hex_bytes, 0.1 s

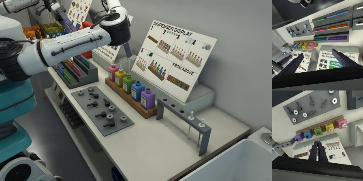R -37 377 983, 26 97 3, -10 0 100, 7. L -356 355 1237, 59 77 -22, -32 48 81, 128. Base. Camera 1445, 0 51 86, 100 0 0

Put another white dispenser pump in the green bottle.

8097FF822800800800FFF800800800800800800000800800800
